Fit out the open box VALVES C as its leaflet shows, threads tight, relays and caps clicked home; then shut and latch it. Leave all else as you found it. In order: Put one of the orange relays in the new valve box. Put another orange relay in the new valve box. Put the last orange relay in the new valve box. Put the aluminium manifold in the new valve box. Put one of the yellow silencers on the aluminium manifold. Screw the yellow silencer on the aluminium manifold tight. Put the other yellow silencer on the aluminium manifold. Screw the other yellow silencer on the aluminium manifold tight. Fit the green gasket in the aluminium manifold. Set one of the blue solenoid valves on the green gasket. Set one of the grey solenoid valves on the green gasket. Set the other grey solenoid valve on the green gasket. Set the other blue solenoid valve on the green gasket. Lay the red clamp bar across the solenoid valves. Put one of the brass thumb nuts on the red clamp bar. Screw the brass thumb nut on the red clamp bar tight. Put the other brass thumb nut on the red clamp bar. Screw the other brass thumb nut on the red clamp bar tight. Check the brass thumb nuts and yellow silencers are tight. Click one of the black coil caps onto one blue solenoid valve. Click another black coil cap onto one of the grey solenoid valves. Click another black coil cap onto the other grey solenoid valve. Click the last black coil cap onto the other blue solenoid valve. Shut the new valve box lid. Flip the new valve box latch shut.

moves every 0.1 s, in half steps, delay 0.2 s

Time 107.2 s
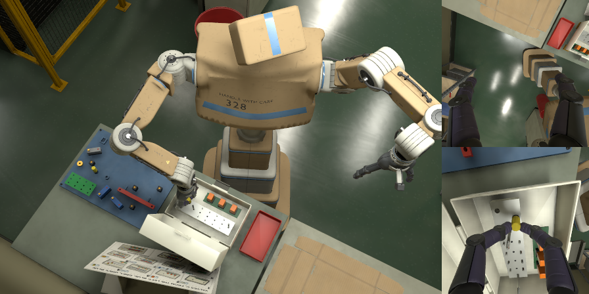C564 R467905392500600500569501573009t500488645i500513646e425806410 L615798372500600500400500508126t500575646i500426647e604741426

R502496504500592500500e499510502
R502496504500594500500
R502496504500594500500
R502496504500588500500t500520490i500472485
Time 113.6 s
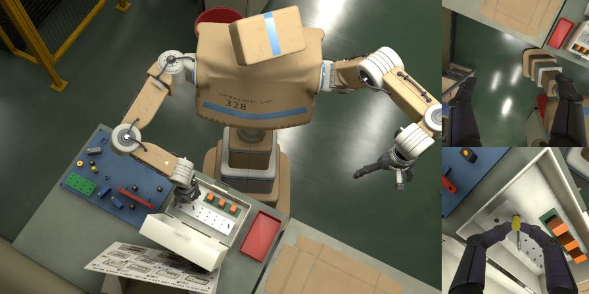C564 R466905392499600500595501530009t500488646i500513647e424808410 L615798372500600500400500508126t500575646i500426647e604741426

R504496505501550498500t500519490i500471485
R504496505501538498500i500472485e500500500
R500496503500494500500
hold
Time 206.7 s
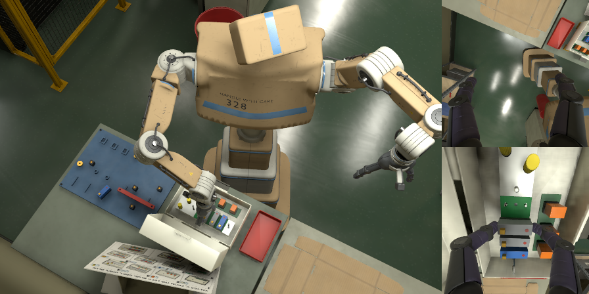C564 R484905378500600500548500588049t500466645i500532646e445807403 L615798372500600500400500508126t500575646i500426647e603740426

R499504502
R499504502
hold
hold
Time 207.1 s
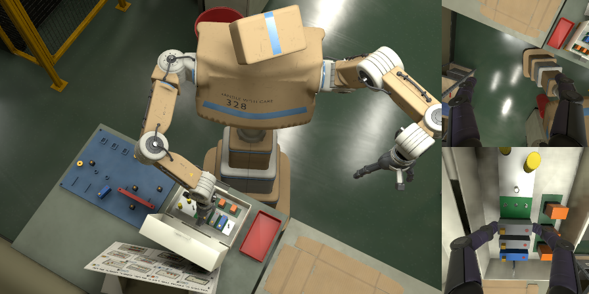C564 R484907378500600500548500588049t500466645i500532646e445808403 L615798372500600500400500508126t500575646i500426647e603740426

hold
R498498503t500513497i500480495
Rt500501500i500499500
Rt500498500i500502500
R500498503t500496500i500504500
Rt500495500i500507500
hold
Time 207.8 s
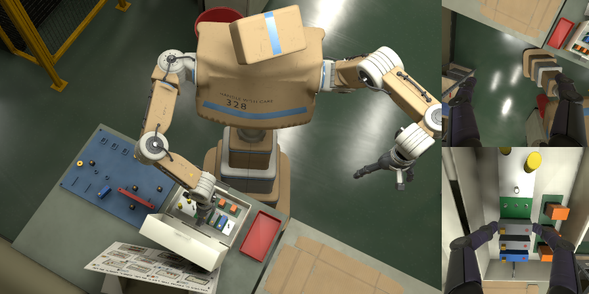C564 R484907378500600500548500588052t500465645i500533646e445809403 L615798372500600500400500508126t500575646i500426647e603740426

hold
hold
hold
Rt500499501
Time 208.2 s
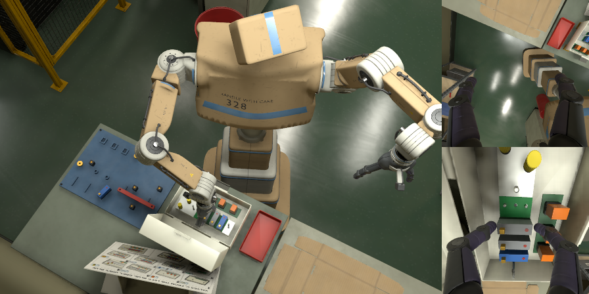C564 R484907378500600500548500588063t500460645i500540646e445809403 L615798372500600500400500508126t500575646i500426647e603740426

R495482504
R492454504
R470444517500502500500t500499500i500501501
R427456537500504500500e426462525
R397476550500506500500
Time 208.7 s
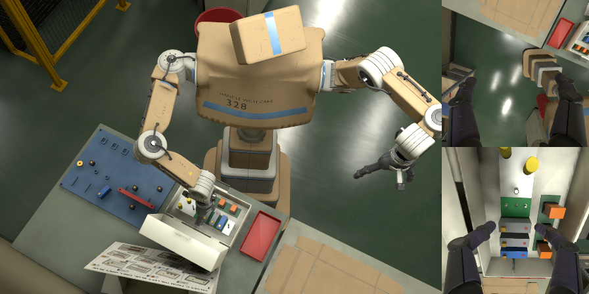C564 R483903378500600500548500588064t500459646i500540646e443806403 L615798372500600500400500508126t500575646i500426647e603740426

R385490556501508498500
R385498556503508500500
R386500554502508501500
R384502550502508501500
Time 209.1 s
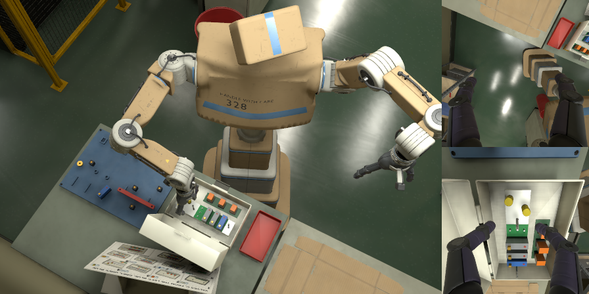C564 R464897387501600499552500585066t500458646i500541647e423800411 L615798372500600500400500508126t500575646i500426647e604741426

R383504542500506500500
R380510532500506500500e435500579
R381514525502508501500
R382514521500508503500
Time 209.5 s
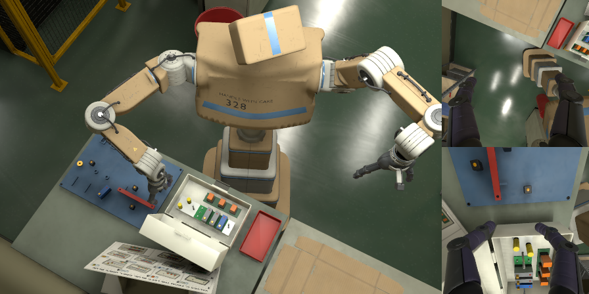C564 R439898398501600500557500582066t500458646i500541647e403801428 L615798372500600500400500508126t500575646i500426647e604741426

R380516522500508503500e466520562
R382516521499506502500
R382516521499506502500
R387514520499506502500
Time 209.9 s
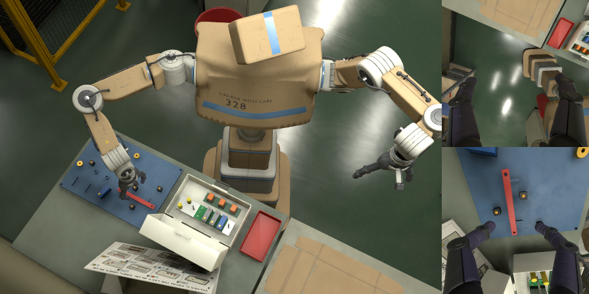C564 R412902402501600500561499579066t500458646i500541647e393803444 L615798372500600500400500508126t500575646i500426647e604741426

R394516518499506502500
R416518515500506503500
R450520507
R478516503
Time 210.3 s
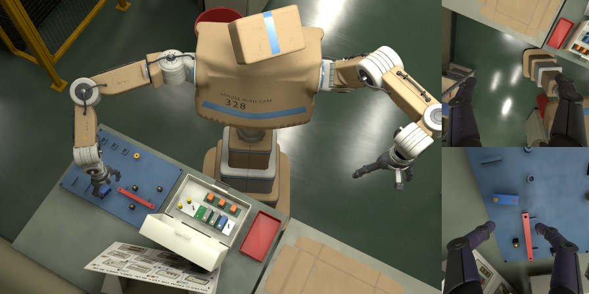C564 R386906407501600500565499576066t500458646i500541647e390806452 L615798372500600500400500508126t500575646i500426647e604741426

hold
hold
hold
hold
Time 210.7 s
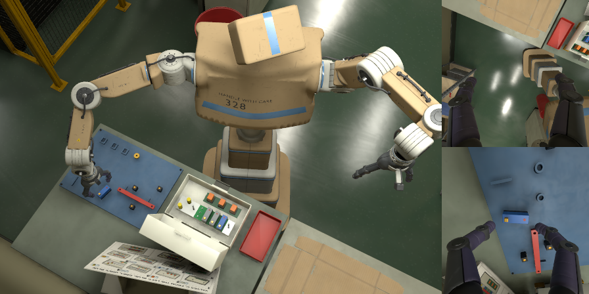C564 R378910407501600500566499575066t500458646i500541647e390808450 L615798372500600500400500508126t500575646i500426647e604741426

hold
hold
R507496500
hold
hold
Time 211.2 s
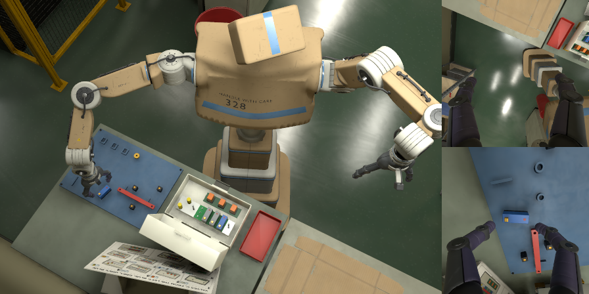C564 R379910407500600500566500575066t500458646i500541647e390808450 L615798372500600500400500508126t500575646i500426647e604741426

hold
R503514502500502500500
R503530502499504502500
R503532502
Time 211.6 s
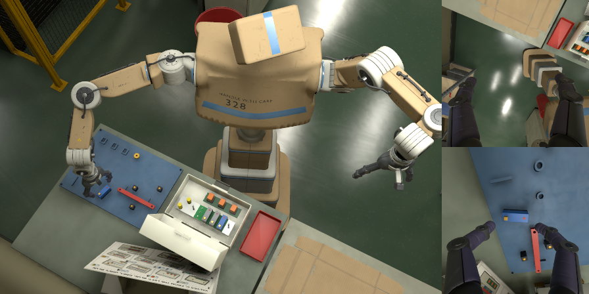C564 R379910407500600500566500575066t500458646i500541647e390807450 L615798372500600500400500508126t500575646i500426647e604741426

R500530503t500506500i500494500
R500528503t500503499i500496499
R503522502t500514498i500480496
R503512502t500505500i500495500
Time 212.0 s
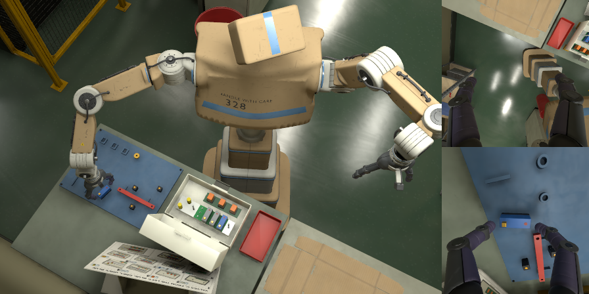C564 R379917407500600500567500574065t500459646i500540647e392811448 L615798372500600500400500508126t500575646i500426647e604741426

Rt500500501i500501501
Rt500511498i500482497
Rt500525493i500463487
Rt500533488i500453478
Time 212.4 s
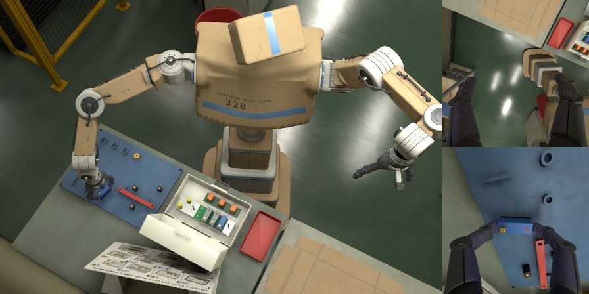C564 R379921407500600500567501574054t500465646i500535647e392813447 L615798372500600500400500508126t500575646i500426647e604741426

Rt500531489i500456480
Ri500457481
Rt500529490i500459483
Rt500528491i500460484
Rt500527492
R507482500i500461485
R514458498i500462485
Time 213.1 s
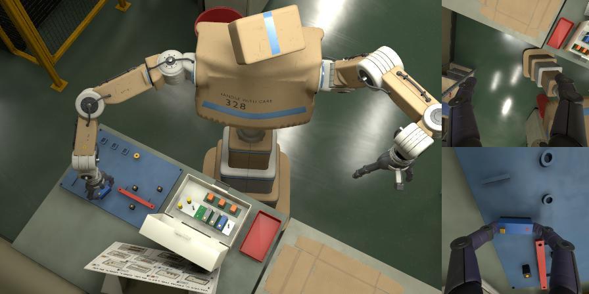C564 R379921407500600500567501574049t500467645i500532646e392813447 L615798372500600500400500508126t500575646i500426647e604741426

R538442493500498500500t500526492
R572440484501494498500i500462486
R594442478501492498500
R602446477500494500500
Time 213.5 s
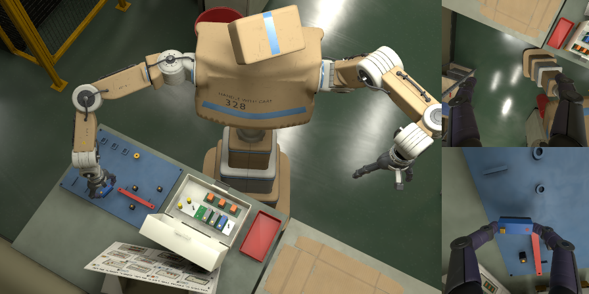C564 R385912406500600499566501575049t500467645i500532646e391809449 L615798372500600500400500508126t500575646i500426647e604741426

R606448475500494500500
R604450475501492498500e519474452
R604448475503492500500e526474442
R606446475503492500500e531476438
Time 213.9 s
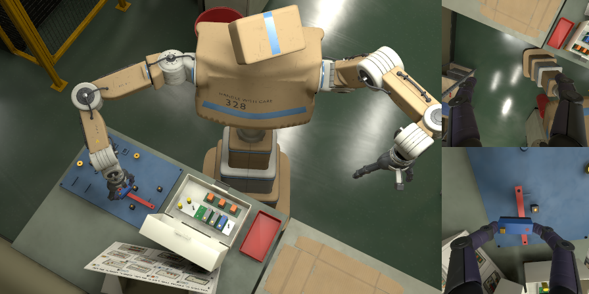C564 R407901400499600499562501578049t500467645i500532646e392805446 L615798372500600500400500508126t500575646i500426647e604741426

R606450475501492498500e537478438
R606454475501492498500e550466430
R606462475500494500500e560466427
R610470473500492500500e567472428
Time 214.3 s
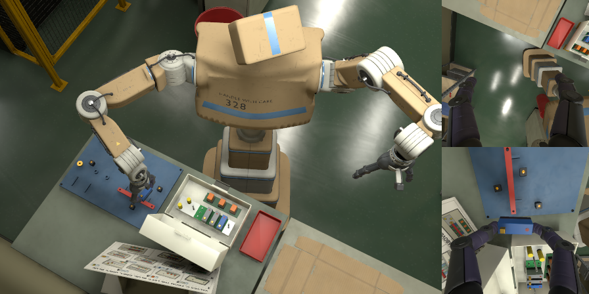C564 R430890394499600499557501582049t500467645i500532646e398800434 L615798372500600500400500508126t500575646i500426647e604741426

R612482474501492498500e583474427
R613490473501492498500e590482430
R612498472500492500500e593496437
R612506474498492499500e594508445
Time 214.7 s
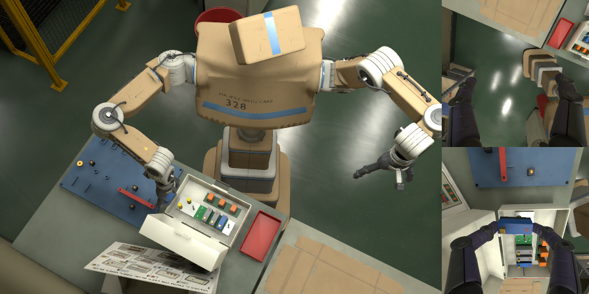C564 R454886388499600500553501585049t500467645i500532646e413793418 L615798372500600500400500508126t500575646i500426647e604741426

R593528480498494499500
R558556489498496499500
R528566496
R506552499
